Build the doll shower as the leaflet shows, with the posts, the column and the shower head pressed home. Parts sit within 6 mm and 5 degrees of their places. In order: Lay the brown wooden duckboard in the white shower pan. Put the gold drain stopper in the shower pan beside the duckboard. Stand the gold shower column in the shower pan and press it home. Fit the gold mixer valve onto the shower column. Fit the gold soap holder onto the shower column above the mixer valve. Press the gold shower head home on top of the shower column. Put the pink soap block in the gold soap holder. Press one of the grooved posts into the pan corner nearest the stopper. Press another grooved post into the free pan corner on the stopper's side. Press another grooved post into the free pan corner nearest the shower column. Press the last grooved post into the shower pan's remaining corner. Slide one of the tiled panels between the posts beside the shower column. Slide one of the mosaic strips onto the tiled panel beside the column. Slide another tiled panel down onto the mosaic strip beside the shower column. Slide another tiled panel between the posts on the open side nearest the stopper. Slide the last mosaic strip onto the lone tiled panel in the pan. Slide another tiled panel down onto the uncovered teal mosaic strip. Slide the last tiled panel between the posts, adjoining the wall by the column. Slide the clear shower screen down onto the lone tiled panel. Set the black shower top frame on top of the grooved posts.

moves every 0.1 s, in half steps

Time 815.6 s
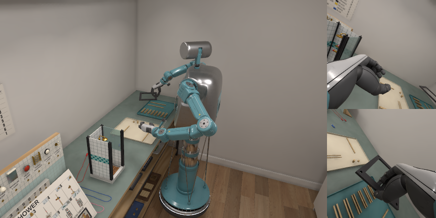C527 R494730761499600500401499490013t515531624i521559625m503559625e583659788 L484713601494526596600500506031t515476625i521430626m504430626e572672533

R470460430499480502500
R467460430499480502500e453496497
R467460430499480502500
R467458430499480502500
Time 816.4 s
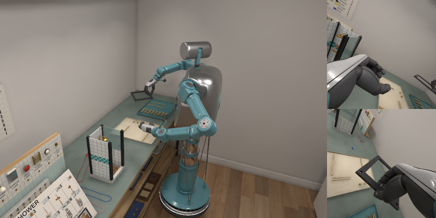C527 R480713731497600500408497461013t515531624i521559625m503559625e561658785 L484713601494526596600500506031t515476625i521430626m504430626e572672533

R468460429499480502500e438486476
R468462429499480502500
R468462429499480502500t501521493
R469460431499480502500
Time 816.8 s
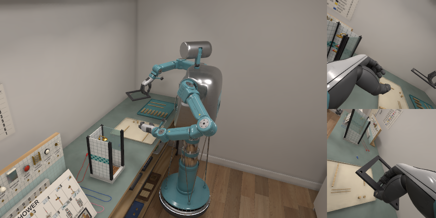C527 R473705716497600499415497448013t515531624i521559625m503559625e548656779 L484713601494526596600500506031t515476625i521430626m504430626e572672533

R469458431499480502500
R469460431499480502500
R471464437499482502500
R475468443499484502500
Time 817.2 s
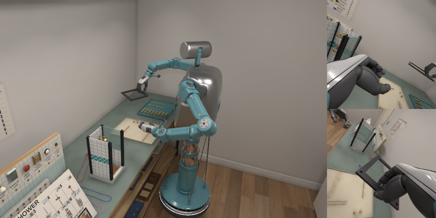C527 R467697701496600498423496436013t515531624i521559625m503559625e536653771 L484713601494526596600500506031t515476625i521430626m504430626e572672533

R479474452502486501500e463482466
R483478463502490501500
R488484474499492502500
R493490483
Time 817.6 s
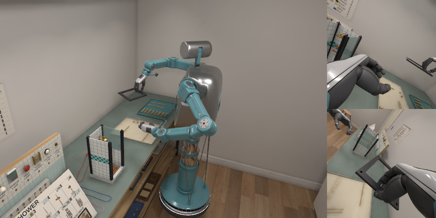C527 R463692693496600499429496430013t515531624i521559625m503559625e529650765 L484713601494526596600500506031t515476625i521430626m504430626e572671533

R497494492
Rt500521493
hold
hold
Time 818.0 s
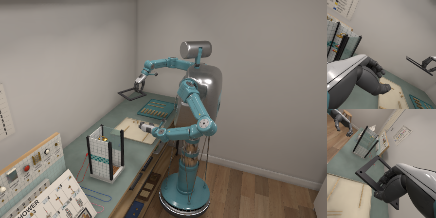C527 R462692692496600498429496429013t514531624i521559625m503559625e528650764 L484713601494526596600500506031t515476625i521430626m504430626e572671533

B501503502
B503511509
B505522519
B507533528
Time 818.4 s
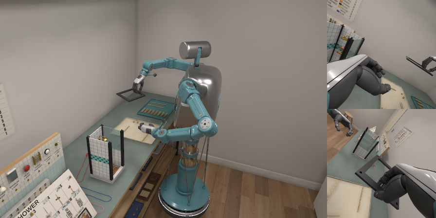C527 R459692685495600498431495428013t514531624i521559625m503559625e523650759 L484712595492526596600500509031t515476625i521430626m504430626e572671529

B509543536
B510551543
B511557548
B511561551
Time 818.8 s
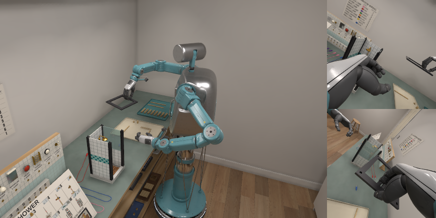C527 R447692655496600497440496420013t514531624i521559625m503559625e499650732 L481713568481526595598500520031t515476625i521430626m504430626e578671510

R500498497 B512562552
B512561551
R502498501500498500500 B511558549
B510553546
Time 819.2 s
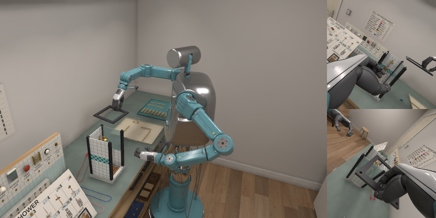C527 R434692604497600497455496411013t514531624i521559625m503559625e474650694 L483713524464526590593500537031t515476625i521430626m504430626e588671488

R501498501 B509546540
B508538532
B506528523
B503517514
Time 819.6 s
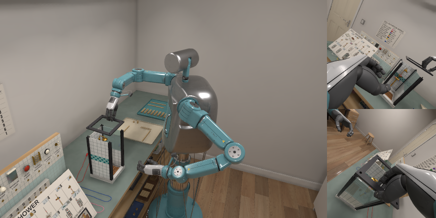C527 R431692574497600497465496406013t514531624i521558625m503559625e462650667 L488713500455526586589500546031t515476625i521430626m504430626e596671474

hold
hold
hold
hold
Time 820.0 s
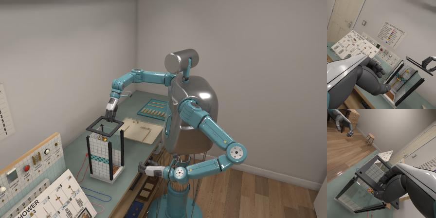C527 R431691573497600497466496406013t514531624i521558625m503559625e461650665 L489712499455526585588500547031t515476625i521430626m504430626e597671473

hold
hold
hold
hold
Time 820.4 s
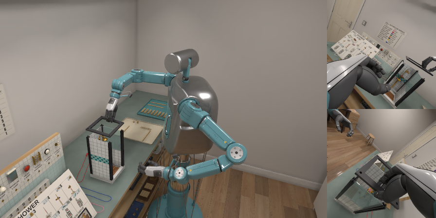C527 R431691572497600497466496406013t514531624i521558625m503559625e461650665 L489713498455526585588500547031t515476625i521430626m504430626e597671473

hold
hold
E509498
E534493
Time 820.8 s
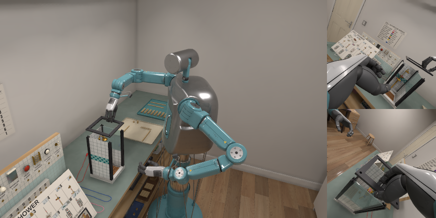C527 R431691572497600497466496406013t514531624i521558625m503559625e461650665 L489713498455526585588500547031t515476625i521430626m504430626e597671473

E568485
E599478
E618474
E621473
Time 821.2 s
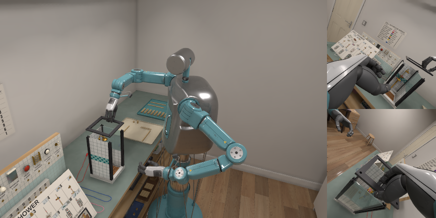C527 R431691572497600497466496406013t514531624i521558625m503559625e461650665 L489713498455526585588500547031t515476625i521430626m504430626e597671473

E606476
E576483
hold
hold
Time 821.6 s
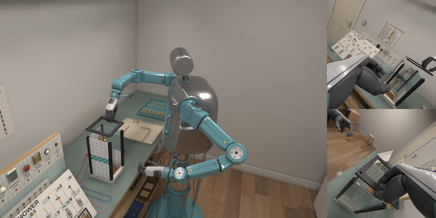C527 R431691572497600497466496406013t514531624i521558625m503559625e461650665 L489713498455526585588500547031t515476625i521430626m504430626e597671473

hold
hold
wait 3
R500502500
R500504500
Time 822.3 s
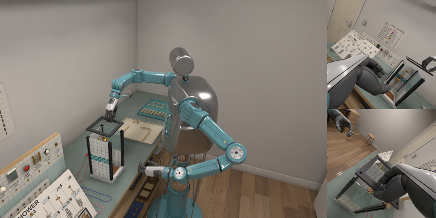C527 R431692572497600497466496406013t514531624i521558625m503559625e461650665 L489713498455526585588500547031t515476625i521430626m504430626e597671473

R498508500
R498512498498500498500
R500514498
R500514500
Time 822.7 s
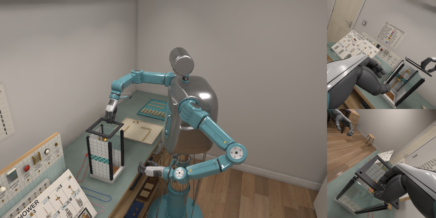C527 R431694572498600496466496406013t514531624i521558625m503559625e461652665 L489713498455526585588500547031t515476625i521430626m504430626e597671473

R498514500498498498500
R498512500
R498512498
R500514498498500500500
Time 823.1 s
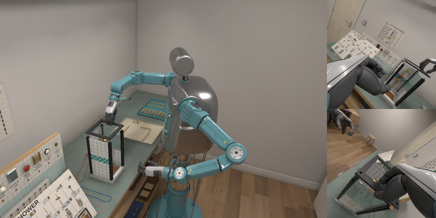C527 R431697571499600496467496406013t514531624i521558625m503559625e461654665 L489713498455526585588500547031t515476625i521430626m504430626e597671473

R500514498498500498500
R498512500
R498508500
R500506500
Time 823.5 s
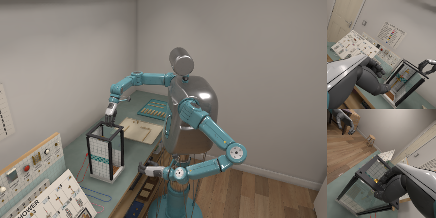C527 R431699571500600495467495406013t514531624i521558625m503559625e461655664 L489713498455526585588500547031t515476625i521430626m504430626e597671473

hold
hold
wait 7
R500500502i499485494m502489495
hold
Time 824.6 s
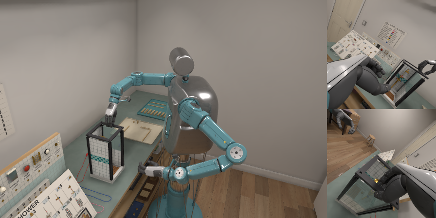C527 R431700571500600495467495406013t514531624i521558625m504559625e461655665 L489713498455526585588500547031t515476625i521430626m504430626e597671473

hold
R502498500
hold
hold
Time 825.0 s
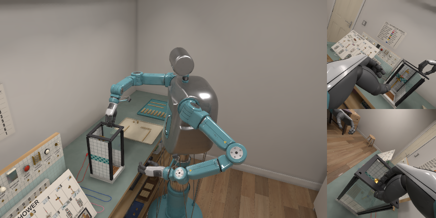C527 R431700571500600495467495406013t514530624i520558625m505559625e461655665 L489713498455526585588500547031t515476625i521430626m504430626e597671473

R500496500
R500492500
hold
hold
